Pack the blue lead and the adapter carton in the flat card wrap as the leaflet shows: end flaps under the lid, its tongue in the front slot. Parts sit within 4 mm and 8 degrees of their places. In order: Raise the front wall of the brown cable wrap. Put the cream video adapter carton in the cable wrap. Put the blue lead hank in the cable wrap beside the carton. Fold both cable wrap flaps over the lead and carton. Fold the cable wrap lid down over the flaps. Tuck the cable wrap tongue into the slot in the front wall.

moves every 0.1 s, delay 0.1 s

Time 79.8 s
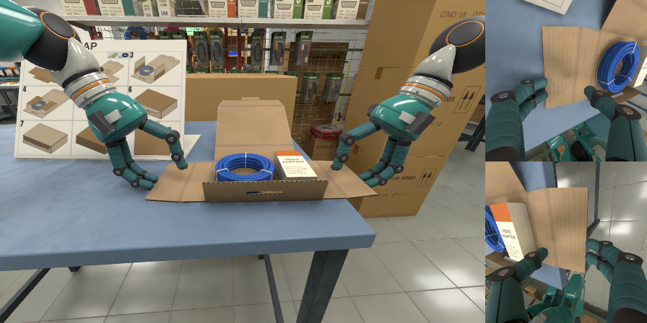C527 R554544329454589499588547502057t500463645i512537646m488538647e627457283 L465543325549587502587451502056t500537646i512464647m488464646e415478253 E475527

R498492500i500497500m500497500 L503493500m500501501
R497491500500500500500i500496500m500496500 L503491500499500500500
R496490500500500499500 L504489500500500501500
R495489500501500498500i500495500m500495500 L506488500500500502500i500503500m500504500
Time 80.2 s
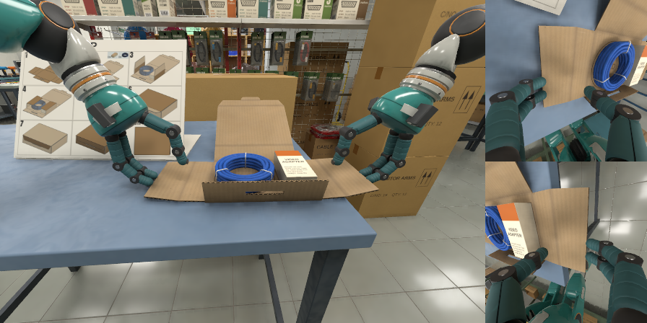C527 R554541329454589499589546502057t500463645i512538647m488538647e627456282 L466540324549587501587451503058t500537646i512461647m488461647e416476253 E475527

R494489500501500498500 L506488500500500502500i500505500
R495493501500500499500i500494500m500494500 L505492500m500506499
R496498501 Li500506499
Rm500493500 Li500507499m500507499
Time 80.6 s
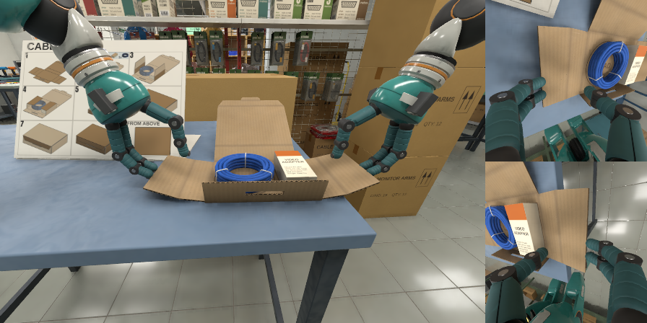C527 R553538329457590499590543502057t500463645i512538647m488538647e627455282 L467536325546589502589454503058t500537646i512461647m488461647e416473254 E475527

Ri500493500 L503500500i500507499m500508499
R496499500 L504500500i500507499
R494497500500500499500m500492499 L507497500500500501500i500508499m500508499
R491495500500499497500i500492499 L510495500500500503500
